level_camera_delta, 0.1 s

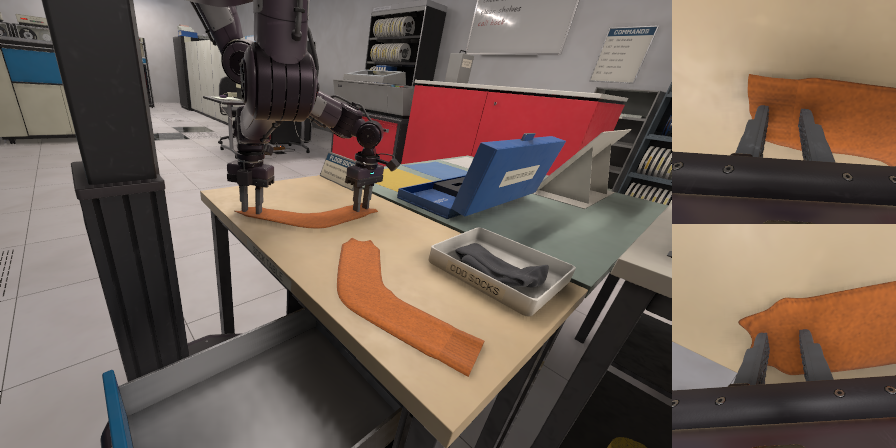R -200 335 790, 0 100 0, 97 0 -23, 30. L 104 335 869, 0 100 0, -73 0 -69, 30. Base. Camera 530, 4 42 91, 100 -8 0

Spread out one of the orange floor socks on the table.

R500501499500500500501 L499502500500500500501 B500500500
